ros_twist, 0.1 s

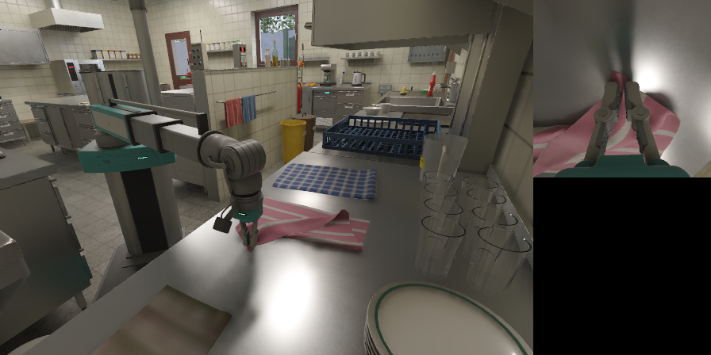R 741 411 16, -1 1 -100, -61 -79 0, 4. Camera 1215 336 376, -89 23 -40, 26 97 -3

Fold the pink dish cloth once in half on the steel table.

twist: {linear: {x: 0.000, y: 0.000, z: 0.000}, angular: {x: 0.00, y: 0.00, z: 0.00}}
gripper: {position: 0.000}
